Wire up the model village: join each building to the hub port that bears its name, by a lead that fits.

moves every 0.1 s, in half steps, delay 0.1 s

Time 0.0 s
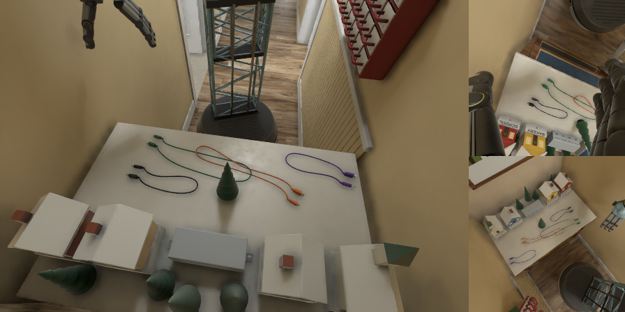C557 R415594414500600500597500524152t500408676i530590678m500590678r470590678e436420459

hold
B505500500
B517500500
B533500500
B546500500
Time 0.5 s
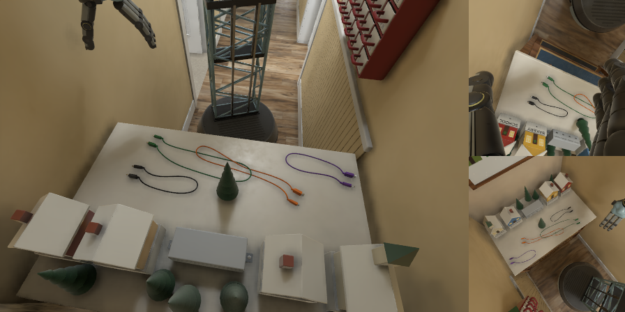C557 R416594411500600499597500524152t500408676i530590678m500590678r470590678e437420456

B553500500
B553500499
B547500499
B534500500
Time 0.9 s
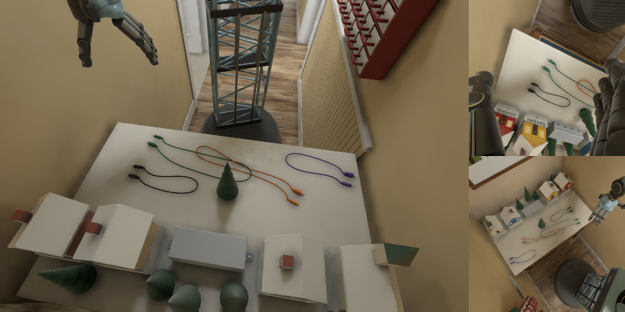C557 R421594389500600500597500524152t500408676i530590678m500590678r470590678e442420437

B518500500
hold
hold
hold
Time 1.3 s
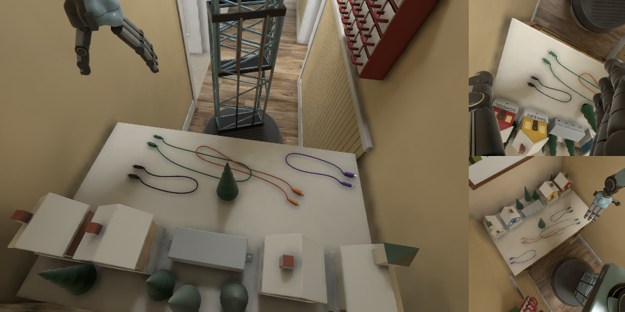C557 R423594383500600500597500524152t500408676i530590678m500590678r470590678e444420428

hold
hold
hold
hold
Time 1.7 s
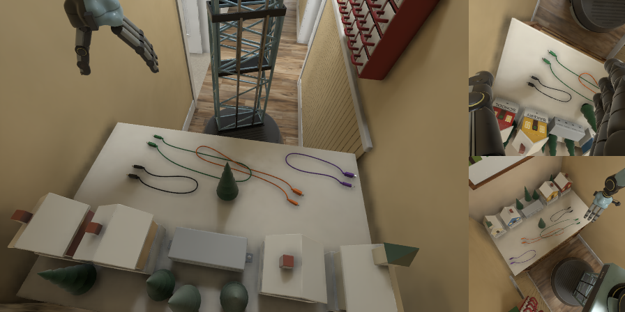C557 R423594383500600500597500524152t500408676i530590678m500590678r470590678e444420428

hold
hold
R500504500
R500514500e500514500
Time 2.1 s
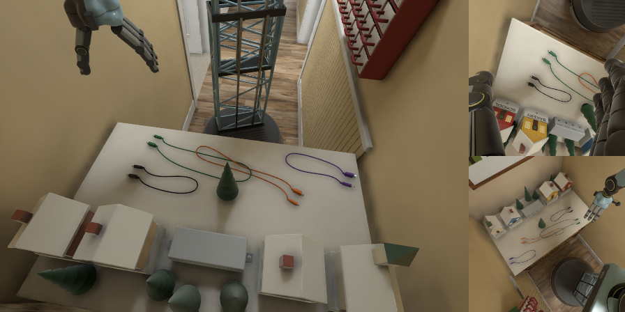C557 R423594383500600500597500524152t500408676i530590678m500590678r470590678e444420428

R500526500e501526501
R501536501e501538501
R501544501e499544499
R500556500e496552493
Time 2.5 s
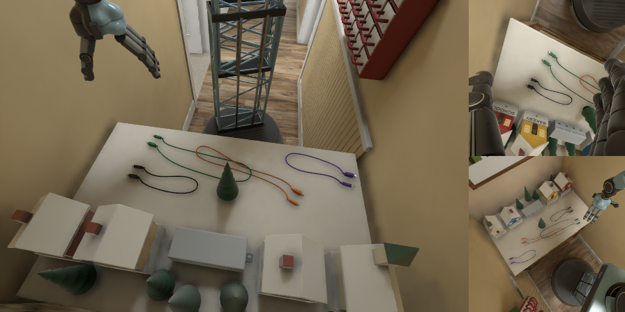C557 R423600383500600500597500524152t500408676i530590678m500590678r470590678e444425428

R499552499e497550494
R500544500e500544500
R501540501e501540501
R501542501e500542500
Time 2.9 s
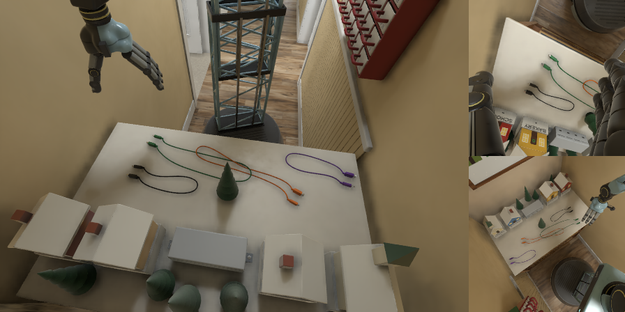C557 R423611383500600500597500524152t500408676i530590678m500590678r470590678e443435427

R500542500e500542500
R500542500e500542500
R500540500e501540501
R500540500e501542501
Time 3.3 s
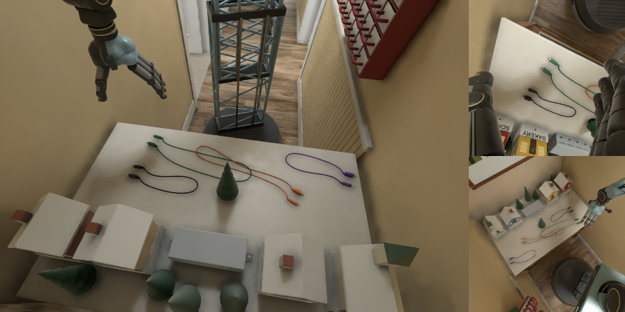C557 R423620383500600500597500524152t500408676i530590678m500590678r470590678e443444427

R500542500e501542501
R500546500e500544500
R500544500e500544500
R500542500e501542501
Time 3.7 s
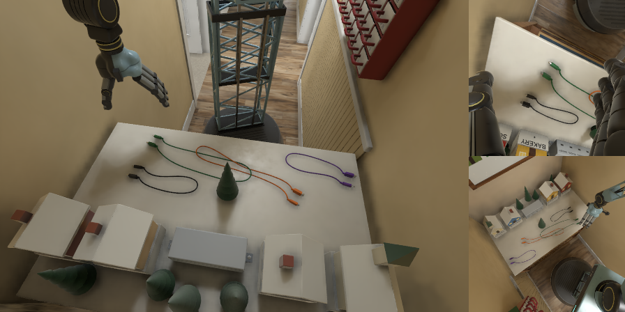C557 R423629383500600500597500524152t500408676i530590678m500590678r470590678e443453427

R501544501e500544500
R501544501e500544500
R500540500e501542501
R500532500e506536506
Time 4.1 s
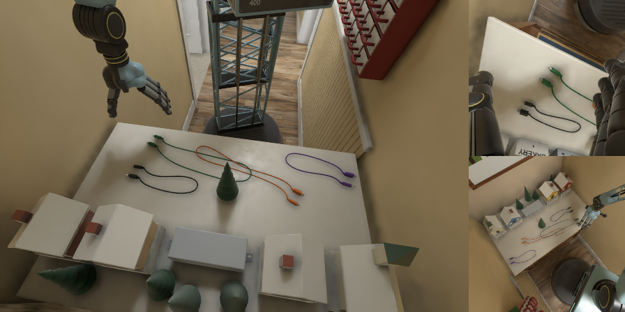C557 R423638383500600500597500524152t500408676i530590678m500590678r470590678e443462427

R500520500e504526507
R500508500
R500502500
hold
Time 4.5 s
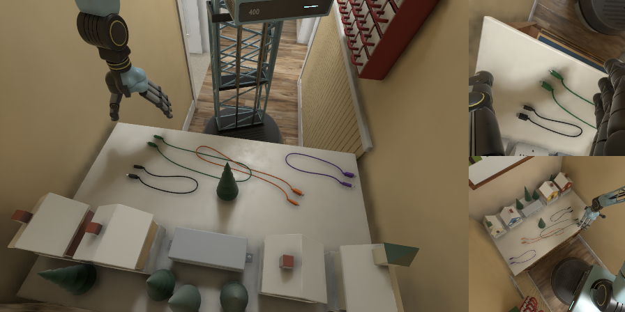C557 R423641383500600500597500524152t500408676i530590678m500590678r470590678e444467428

hold
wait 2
Ri500506497r500506497
Ri500517492r500517492
Ri500522488r500522488
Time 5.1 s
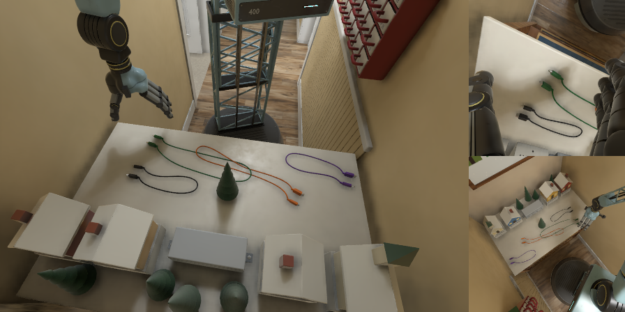C557 R423642383500600500597500524152t500408676i530593677m500590678r470593677e444468428

Ri500522487r500522487
Ri500517488r500517488
Ri500513490r500513490
hold
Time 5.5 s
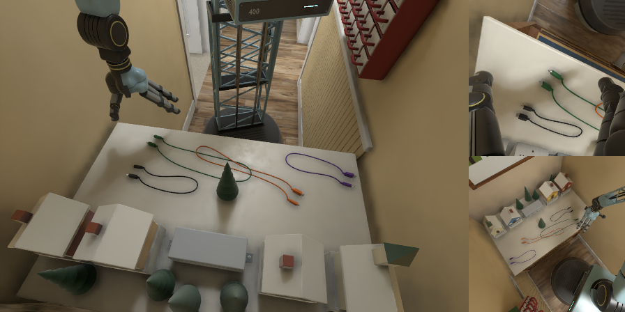C557 R423642383500600500597500524152t500407676i530620661m500590678r470620661e444468428

hold
R523502495500496500500t500502500m500499500
R548504486500494500500t500505500m500495500
R579504475500490500500t500508500m500492500
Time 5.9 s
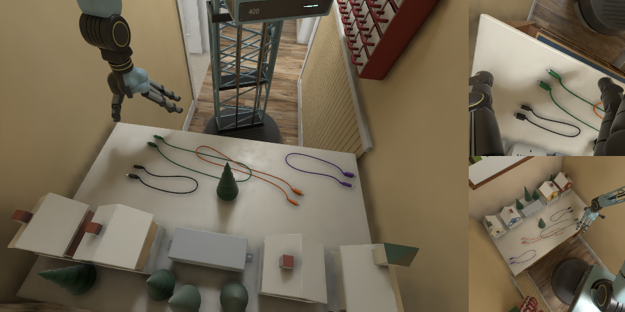C557 R426642383500600500597500526152t500409676i530623658m500589678r470623658e444467427

R598504469500486500500t500510500m500490500
R609504466500484500500t500510499m500490499
R614502467500482500500t500509499m500490499
R614502467500482500500t500507500m500490500
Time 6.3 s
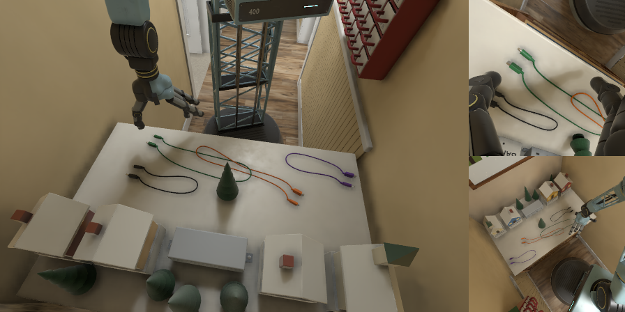C557 R446643376500600500594500535132t500421676i530623658m500576678r470623658e454465417

R614504467500484500500t500506500m500490500
R611506470501484499500t500507500m500489500
R611506470501482499500t500507500m500489500
R609508469500482500500t500508500m500489500
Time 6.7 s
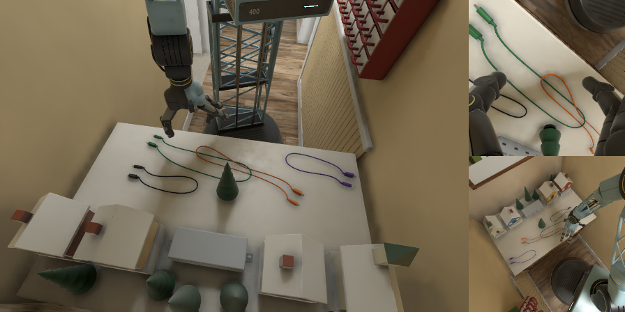C557 R469644370500600500589500546111t500429676i530624658m500563678r470624658e469463404

R611508467500484500500t500508500m500489500
R614508467500484500500t500509500m500489500
R612508469500482500500t500509499m500489495
R612508469500482500500t500509500m500488490
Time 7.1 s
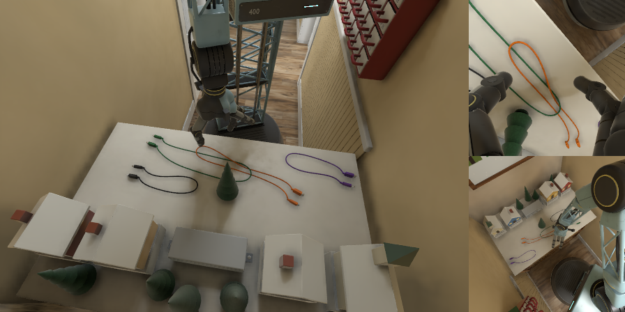C557 R492645363499600500582501557089t500437676i530624658m500550678r470624658e487464393

R609510466500484500500t500509500m500489486
R605510459500484500500t500509500m500490487
R600510450500482497500t500509498m500491492
R591508439500482497500t500510493m500490497e544520474
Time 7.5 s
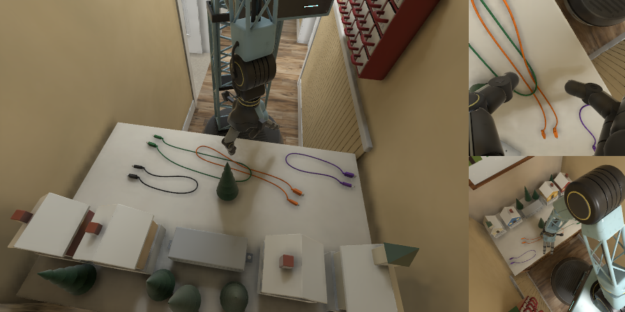C557 R515648356499600500575501566063t500447676i530624658m500534662r470624658e504466385

R581506432500482500500t500511488m500490499
R583508425500484500500t500511484m500490499
R587508420500484500500t500510488m500495500
R587508423499484499500t500509493m500495500
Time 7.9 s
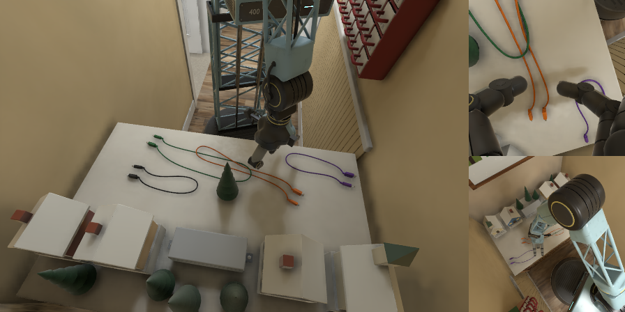C557 R533649341499600501566500575037t500462662i530624658m500522660r470624658e513471379

R589506425499482499500t500507498m500496500
R576518432499484499500t500506500
R562532437500488500500t500505501
R543536455500492500500t500506501
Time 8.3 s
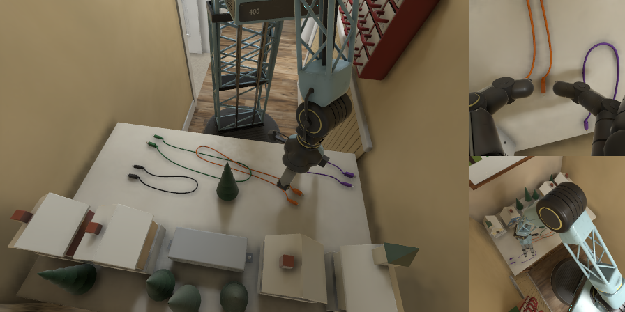C557 R549652326500600501557500582024t500471657i530624658m500518660r470624658e519479372

R529530472497494500500t500505500
R514516489t500505500
Rt500505500
Rt500500499i500501499m500499500r500501499
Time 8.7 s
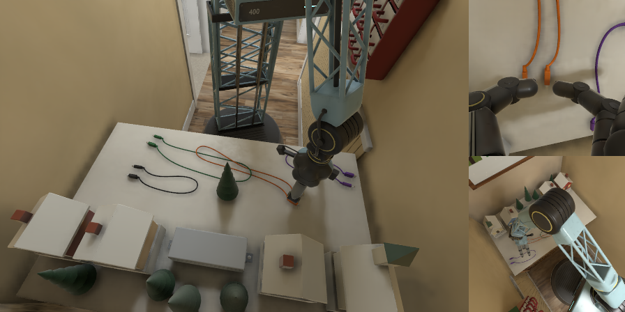C557 R555657321499600500554500584019t500476658i530624658m500518660r470624658e523487367

Rt500502498i500499500m500495498r500499500
Rt500501500i500501499m500500501r500501499
Rt500502500m500498500
Rt500502501i500505496m500502501r500505496
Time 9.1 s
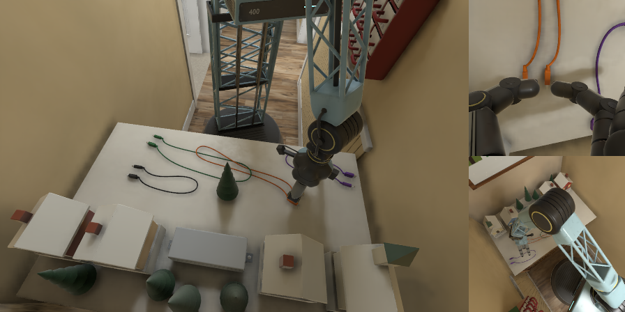C557 R555657321500600500554500584015t500478657i530621661m500516660r470621661e523487367

hold
hold
R500514503500496500500i500501499r500501499
R500528503500494500500
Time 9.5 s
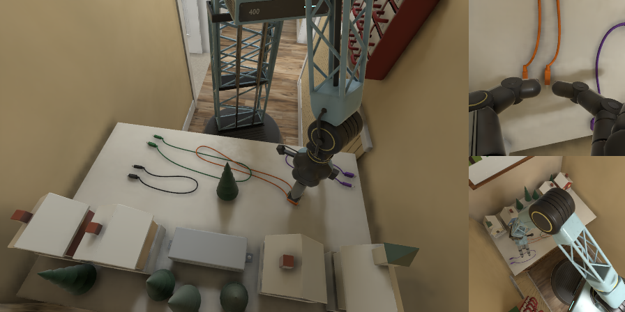C557 R555657321500600500554500584014t500480658i530625657m500517660r470625657e523487367

R500536503
R501530499
R500522500
R500516500
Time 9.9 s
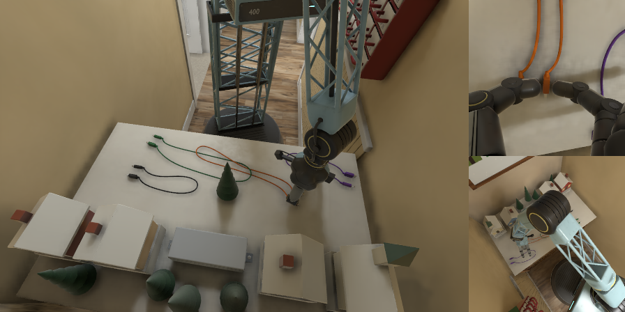C557 R555664321500600500552500586014t500480658i530625657m500517660r470625657e524491365

R500510500
R500506500
hold
hold
